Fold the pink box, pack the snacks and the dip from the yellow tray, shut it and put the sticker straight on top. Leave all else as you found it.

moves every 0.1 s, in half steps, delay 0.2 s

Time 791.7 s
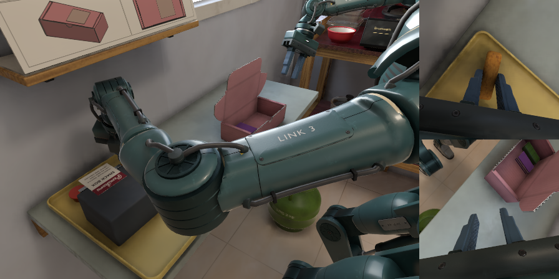C535 R563591469467585458415454474036e655531484 L447610387488594531598516491023e492556307

L523486494509496511500
L527486494506496506500
L533486493504494501500
L538490493501490496500
L548492494500484492500
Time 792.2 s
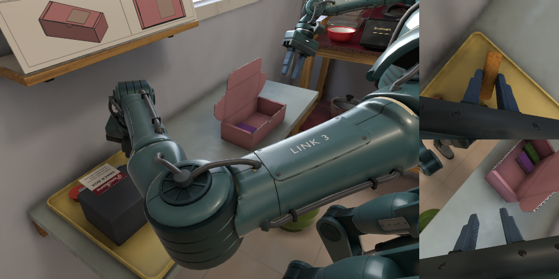C535 R563591469467585458415454474036e655531484 L453606385477590537596526495023e495554297

L558492495501478490500
L564490496502474488500
L567488499500472487500e499492496
L567488506500472487500
L568488510500472487500
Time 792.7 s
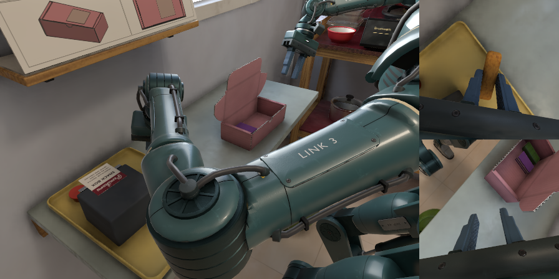C535 R563591469467585458415454473036e655531484 L468603384478591534597518514023e496553292

L573488516498470487500
L582488521496468486500
L586488528496466486500
L586488534496466486500
L580490539496468486500
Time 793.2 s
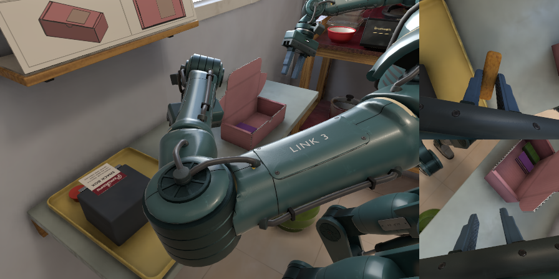C535 R563591469467585458415454473036e655531484 L488600388480594526591508540023e494554297

L575494542497470489500e489510578
L570496546496476493500
L563496555497482495500
L560498564499484496500
L556500569499484496500
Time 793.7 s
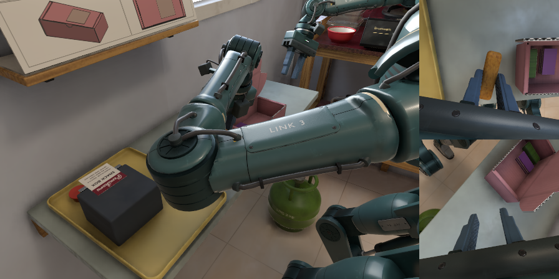C535 R563591469467585458415454473036e655531484 L508598399483597518578502562023e491557317

L558502572499486496500
L559502574499486498500
L558502576499488498500
L555502573499490498500
L549504565501490498500
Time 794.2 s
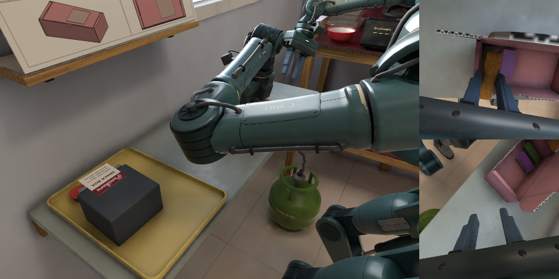C535 R563591469467585458415454473036e655531484 L523598419484598515569500573023e495561343

L539502556500492500500e531492562
L529500542500494500500
L518498529
L510502516
L504500507
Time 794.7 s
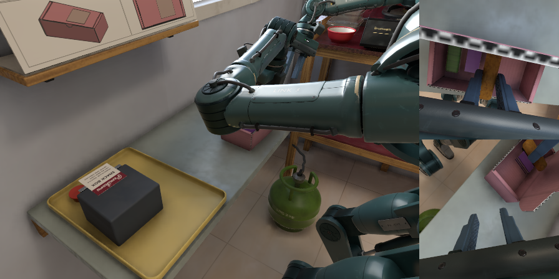C535 R563591469467585458415454473036e655531484 L534599434484598512563500578023e504560362

hold
hold
L498508499
L498516499500498500500
L496526499
L496532499
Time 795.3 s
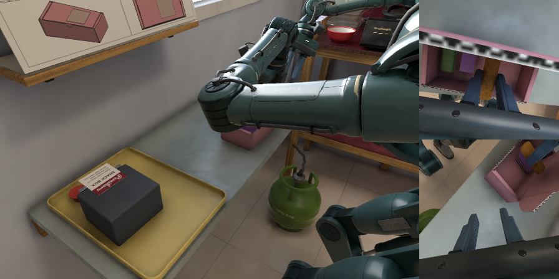C535 R563591469467585458415454473036e655531484 L535599435484598513563500578023e505561364

L494536500
L494534500
L496532501
L496528499
L498528499
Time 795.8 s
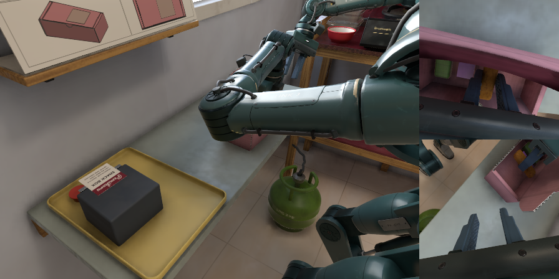C535 R563591469467585458415454473036e655531484 L533608435484598513562500578023e506565362

L500526500
L499520502
L498514499
L497508497
L495504494
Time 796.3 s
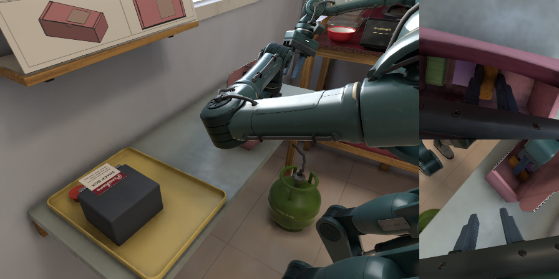C535 R563591469467585458415454474036e655531484 L533614435484598513562500578023e506568361

L495500494
L495500494
L495500494
L497500497500500500505
hold
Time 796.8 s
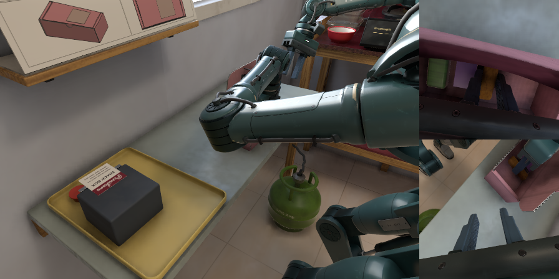C535 R563591469467585458415454474036e655531484 L532616434484598513562500578023e506568360

L500500500500500500507
hold
hold
hold
hold
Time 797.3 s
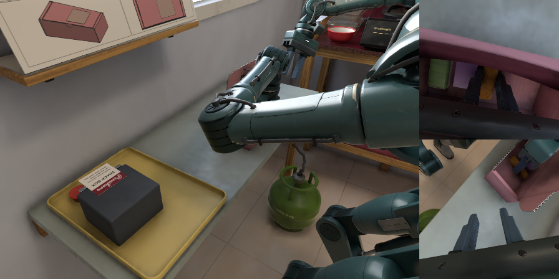C535 R563591469467585458415454474036e655531484 L531616433484598513562500578023e505569359

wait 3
L500492500
L502484501
L502474501
L504468499
L503462497e494478505
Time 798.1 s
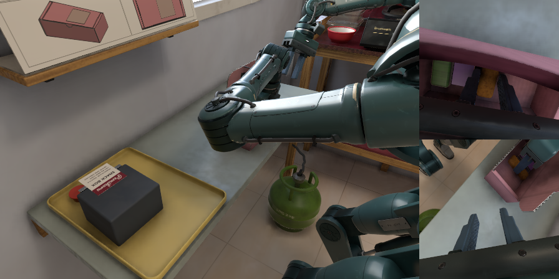C535 R563591469467585458415454473036e655531484 L531614433484598513562500578030e505568359

L503458497
L503458497
L503462497
L503468497
L502476494
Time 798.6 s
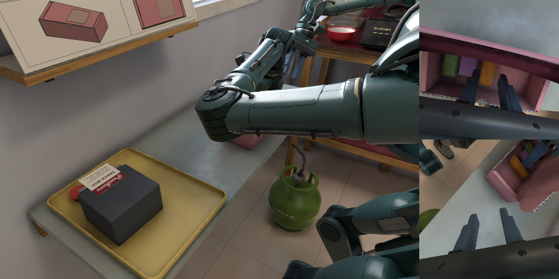C535 R563591469467585458415454473036e655531484 L532603433484598513562500578030e504563361

L497488489
L489496482
L474500469
L460502454500498500500
L447504440501498502500
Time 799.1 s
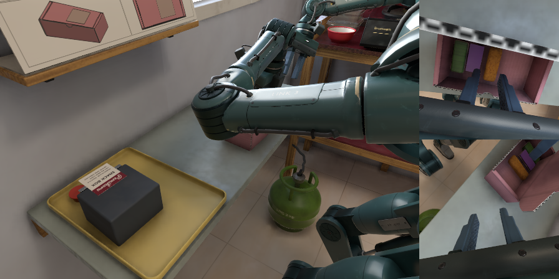C535 R563591469467585458415454474036e655531484 L531599430484598513562500578030e503561359

L437506431501498502500e465496416
L429506424501496502500
L426504419501496502500
L426502419501498502500
L430500427501498502500
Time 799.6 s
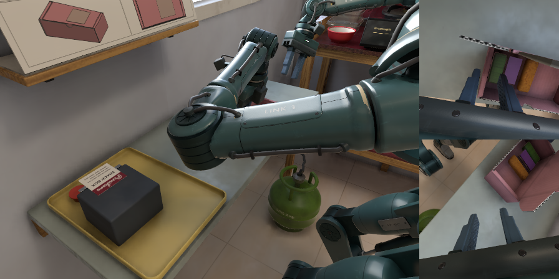C535 R563591469467585458415454474036e655531484 L515600412482597514560500580030e494561340

L433502438501498502500
L433504452503496505507
L426506469503496505500
L415506485505498506512
L405508496504498507500e499488475
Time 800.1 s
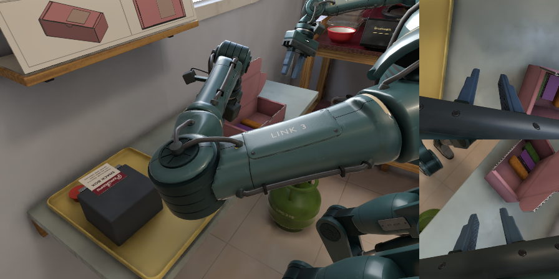C535 R563591469467585458415454474036e655531484 L497601395478596516559500581037e492559315

L399512503504496507510
L400514507504496507500
L403514508505498506500
L413512503503500505500
L422512495
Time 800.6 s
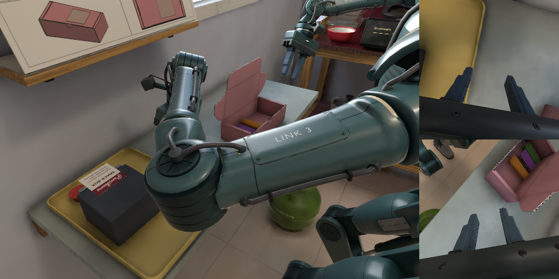C535 R563591469467585458415454474036e655531484 L471604395473594519557500582055e492557310

L433512488501500502500
L439510481
L444510477
L447510475
L451512475
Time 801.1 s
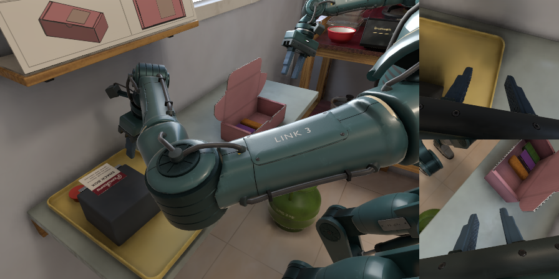C535 R563591469467585458415454473036e655531484 L452606392471594520557500582055e492558310

L453510475e500492494
L457506470
L458500466
L462504461
L462504459
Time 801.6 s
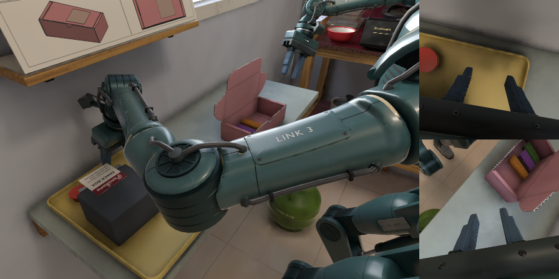C535 R563591469467585458415454474036e655531484 L439609385471594520557500582055e492557309

L463504455
L464502454
L466500452501498498500
L470500453499498498500
L473500458498500499500
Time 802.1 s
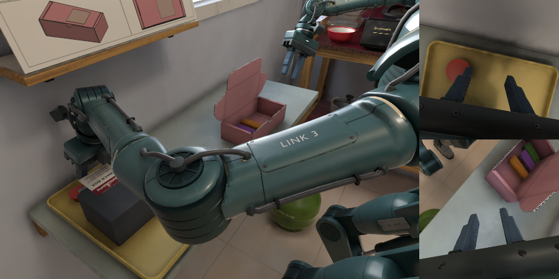C535 R563591469467585458415454474036e655531484 L429610373471594520557500582055e493556305

L477500466
L483502474
L491502483
hold
L499500498
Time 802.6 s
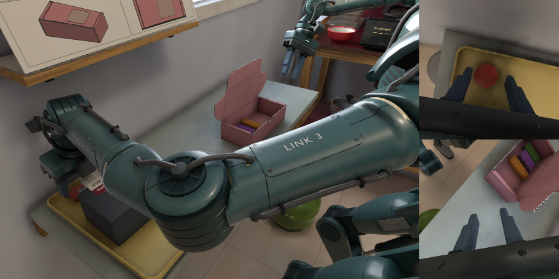C535 R563591469467585458415454473036e655531484 L424610365472594519556500583055e493555302

hold
hold
L502504501499500498500
L502506501497500495500
L500508500496500493500
L501510498494500492500
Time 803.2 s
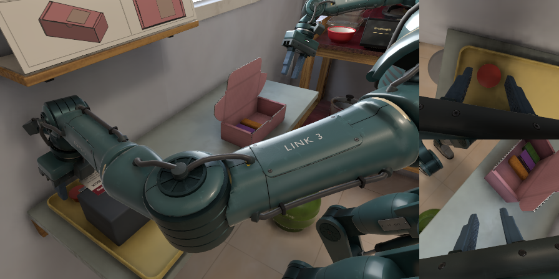C535 R563591469467585458415454473036e655531484 L423610363473594518556500583055e493555302

L501514498492500491500
L500516500493500489500
L500514500493500489500
L500512500493500489500
L502510499494500492500
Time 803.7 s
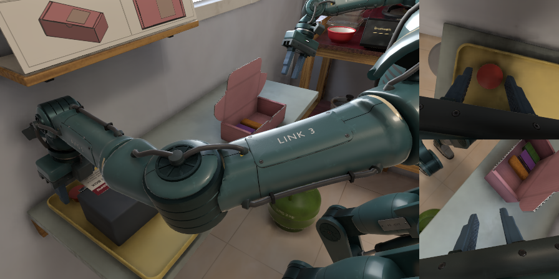C535 R563591469467585458415454473036e655531484 L423614363481597513556500583055e492556308

hold
L501502498499500498500
L498502499498500499497
hold
L500500500
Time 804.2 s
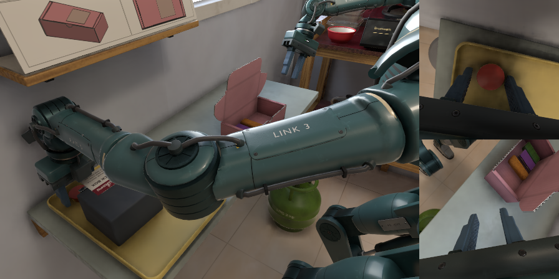C535 R563591469467585458415454473036e655531484 L424615363486599510556500583055e491556313

hold
hold
L500500500500500500497
hold
L500500500500500500497
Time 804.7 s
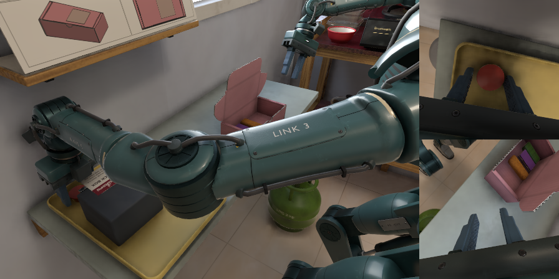C535 R563591469467585458415454473036e655531484 L423615363486599509556500583048e491556313

hold
L500500500500500500497
hold
L500500500500500500497
hold
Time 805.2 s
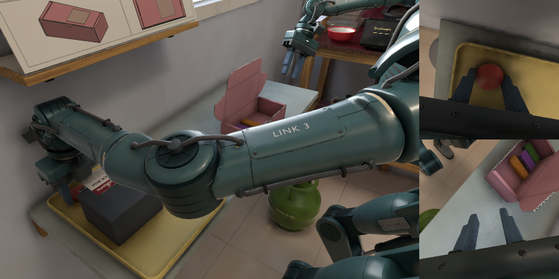C535 R563591469467585458415454473036e655531484 L423615363486599509556500583042e491556313

L500500500500500500497
L500500500500500500497
L500500500500500500497
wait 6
L501498502
L501494502
L501492504
L499490504
L500492506
L503494509
L511496518
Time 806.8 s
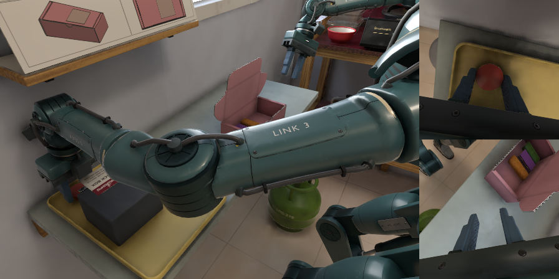C535 R563591469467585458415454473036e655531484 L424614364486599509556500583042e491556313

L519498527
L526500537e499496504
L532500545
L535498548
L538498547
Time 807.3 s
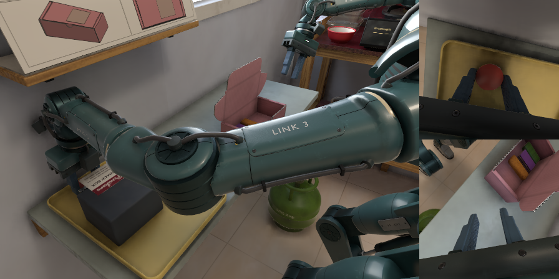C535 R563591469467585458415454473036e655531484 L427613369486599509556501583042e491556314

L537500545
L538500541
L539498531
L542494521
L547490510
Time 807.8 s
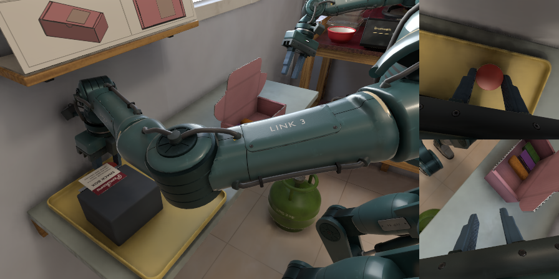C535 R563591469467585458415454473036e655531484 L437613382486599509556501583042e491556317

L553486504
L558484501
L561482500501500498500
L565482501
L568480504
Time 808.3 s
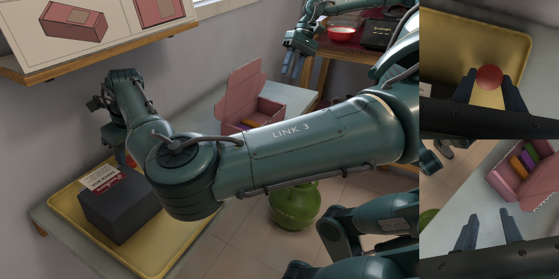C535 R563591469467585458415454473036e655531484 L450610385485599509556501583042e491557312

L574478504e501490482
L581476502500502500500
L582476504
L583478509501502498500
L584482519501502498500
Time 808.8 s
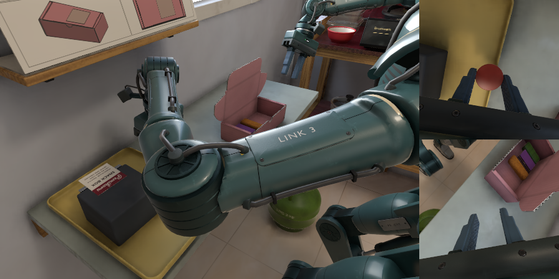C535 R563591469467585458415454474036e655531484 L469604385485598510557500582042e492555306

L585486530499504498500
L586486539498504499500
L589484546500504500500
L589486552500504500500e496504570
L585492557501504498500
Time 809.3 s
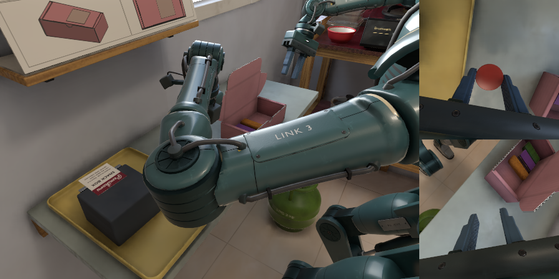C535 R563591469467585458415454474036e655531484 L489600390486599510558500581042e491556311

L577496563
L571500570500502500500
L570500578500502500500
L574500581
L573502583500502500500
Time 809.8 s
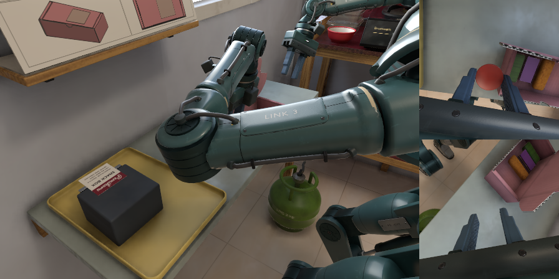C535 R563591469467585458415454473036e655531484 L513597407486599510561500580042e492559333

L569504582e538496595
L562504579
L554504575502502499500
L549504567
L541502556
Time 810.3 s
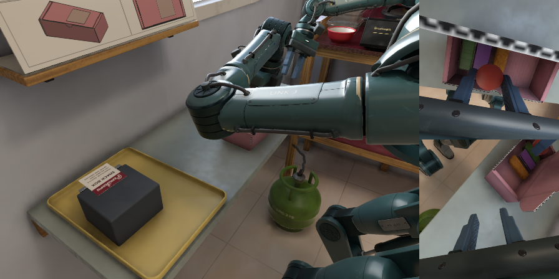C535 R563591469467585458415454473036e655531484 L532598429487599510562501579042e502559359

L530500540
L518500524
L507500512
hold
hold
